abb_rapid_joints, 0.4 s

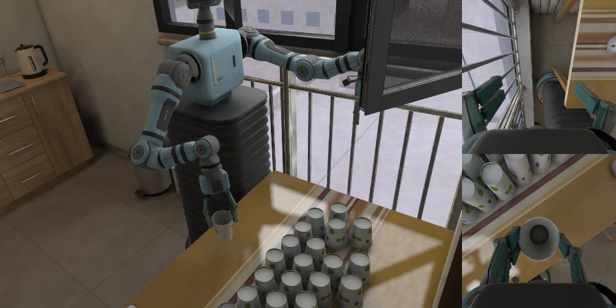R joints 1 46 118 32 -98 52, 364 -409 133, 30 -21 -93, -58 -82 0, 66. L joints 69 0 46 0 -115 0, 552 212 248, 0 0 -100, 0 -100 0, 120. Torso joints 367. Camera 979 -1016 902, -57 63 -53, 78 62 -10
T_ROB_R: MoveAbsJ [1.5,45.6,117.9,31.7,-98.0,51.6], vmax, fine, tool0;
T_ROB_R: g_MoveTo 65.5;
T_ROB_L: MoveAbsJ [68.6,0.0,45.9,-0.1,-114.6,0.0], vmax, fine, tool0;
T_ROB_L: g_MoveTo 120.0;
Set_torso [367.4];

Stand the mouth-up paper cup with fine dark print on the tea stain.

T_ROB_R: MoveAbsJ [0.3,32.5,119.9,23.0,-98.5,36.4], vmax, fine, tool0;
T_ROB_R: g_MoveTo 65.2;
T_ROB_L: MoveAbsJ [68.6,-0.1,46.1,-0.1,-114.7,0.1], vmax, fine, tool0;
